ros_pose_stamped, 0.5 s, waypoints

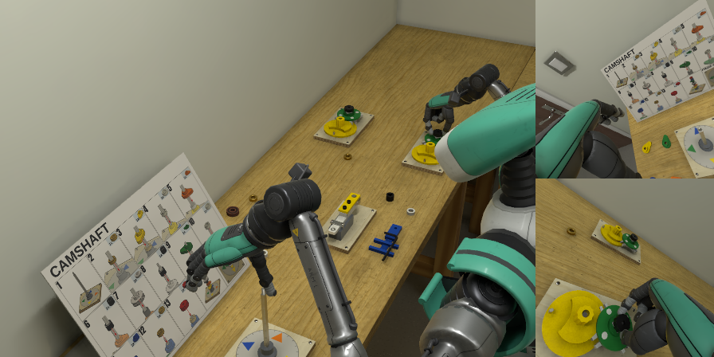R 442 -537 57, 1 0 -100, 98 -21 1, 5, tips 3 33 123, 21 62 125, 6 44 70, -10 40 63, -21 40 57. L 408 433 303, 0 0 -100, -97 -26 0, 96, tips 15 12 123, 21 -106 124, 4 -106 125, -13 -107 122, -28 -104 102. Base. Camera -103 1051 1059, 47 -67 -57, -83 -55 -4
right_pose: {position: {x: 0.4420, y: -0.5365, z: 0.0566}, orientation: {x: 0.776, y: 0.630, z: 0.003, w: 0.004}}
right_gripper: {position: 0.0054}
right_thumb: {thumb_x: 0.0031, thumb_y: 0.0327, thumb_z: 0.1233}
right_index: {index_x: 0.0207, index_y: 0.0621, index_z: 0.1251}
right_middle: {middle_x: 0.0063, middle_y: 0.0441, middle_z: 0.0702}
right_ring: {ring_x: -0.0100, ring_y: 0.0402, ring_z: 0.0631}
right_little: {little_x: -0.0214, little_y: 0.0402, little_z: 0.0567}
left_pose: {position: {x: 0.4081, y: 0.4327, z: 0.3026}, orientation: {x: 0.794, y: -0.608, z: 0.001, w: 0.001}}
left_gripper: {position: 0.0960}
left_thumb: {thumb_x: 0.0151, thumb_y: 0.0120, thumb_z: 0.1231}
left_index: {index_x: 0.0211, index_y: -0.1057, index_z: 0.1242}
left_middle: {middle_x: 0.0040, middle_y: -0.1062, middle_z: 0.1253}
left_ring: {ring_x: -0.0126, ring_y: -0.1069, ring_z: 0.1215}
left_little: {little_x: -0.0281, little_y: -0.1044, little_z: 0.1022}
base: {forward: 0.0000, left: 0.0000, turn_left: 0.000}

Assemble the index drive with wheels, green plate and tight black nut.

right_pose: {position: {x: 0.4409, y: -0.5373, z: 0.0568}, orientation: {x: 0.778, y: 0.628, z: 0.001, w: 0.004}}
right_gripper: {position: 0.0178}
right_thumb: {thumb_x: 0.0138, thumb_y: 0.0232, thumb_z: 0.1248}
right_index: {index_x: 0.0150, index_y: 0.0698, index_z: 0.1255}
right_middle: {middle_x: 0.0063, middle_y: 0.0440, middle_z: 0.0693}
right_little: {little_x: -0.0212, little_y: 0.0402, little_z: 0.0568}
left_pose: {position: {x: 0.4076, y: 0.4326, z: 0.3028}, orientation: {x: 0.794, y: -0.608, z: 0.001, w: 0.001}}
base: {forward: 0.0000, left: -0.0001, turn_left: 0.000}
